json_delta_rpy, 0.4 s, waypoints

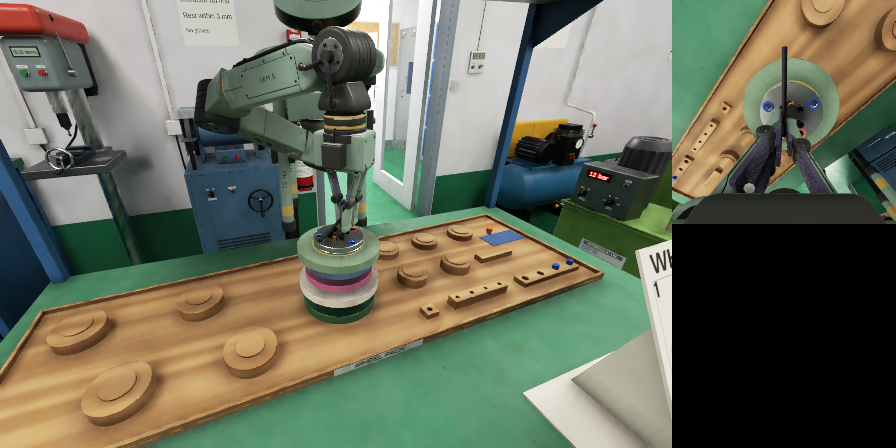R 701 22 187, 0 0 -100, -53 -85 0, 4. Base. Camera 1175 -23 418, -89 6 -45, 7 100 -1

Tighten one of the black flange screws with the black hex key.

{"arm": {"position": {"x": -2.2, "y": -1.6, "z": -5.0}, "rotation": {"roll": -0.1, "pitch": -0.2, "yaw": -31.1}, "grip": 0.00}, "base": {"forward": -0.1, "left": 0.0, "turn_left": 0.0}}
